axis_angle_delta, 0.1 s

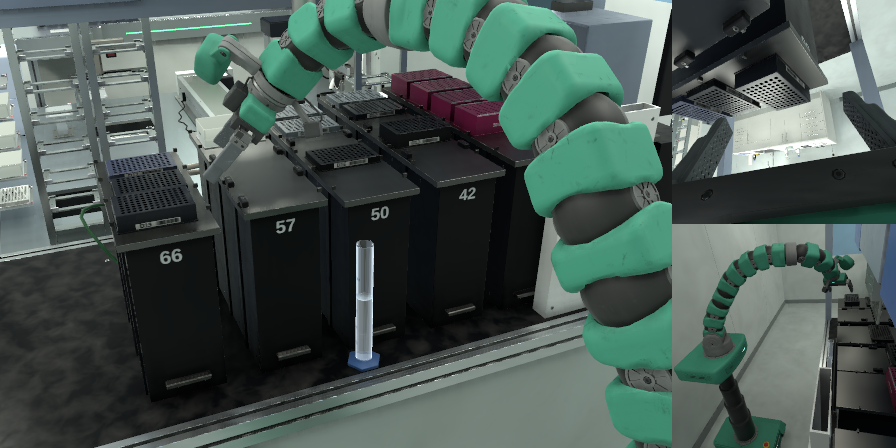R 700 280 1331, 30 58 -76, -93 36 -9, 110. Camera -265 480 1697, 83 -34 -45, -38 -92 -1

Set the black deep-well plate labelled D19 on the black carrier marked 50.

position: 3.3 3.4 -1.8; rotation: 0.33 -0.56 0.76 9.2
